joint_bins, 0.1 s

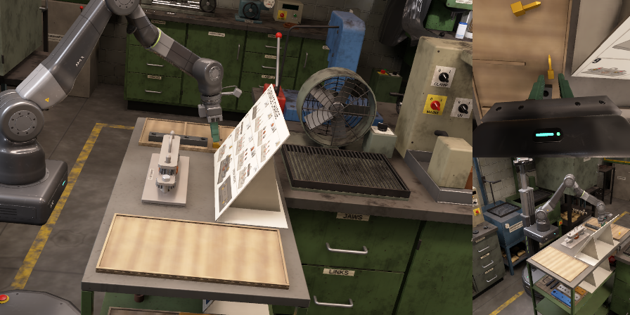R joints -33 47 74 -7 49 29, 618 265 50, 21 3 -98, 15 -99 0, 28. Torso joints 480. Base. Camera 540 -1416 737, 9 91 -41, 99 -3 13

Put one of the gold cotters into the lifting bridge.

128 128 128 128 128 128 64 128 128 128 128
